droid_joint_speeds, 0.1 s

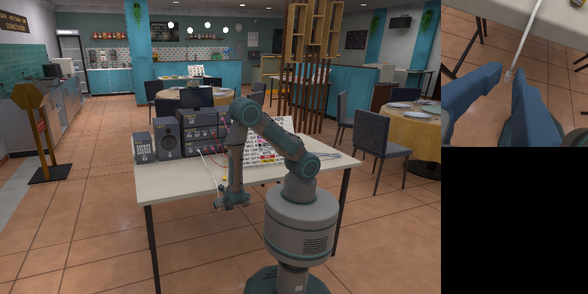R joints -100 42 138 -88 50 1, 161 362 732, 76 11 -64, 14 -99 0, 22. Torso joints 67. Base. Camera -1010 593 1511, 92 -18 -36, -19 -98 -1

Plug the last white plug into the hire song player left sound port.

[0.11, 0.11, -0.04, -0.17, 0.00, 0.09, 0.76, 0.000, 0.000, 0.000, 0.00]
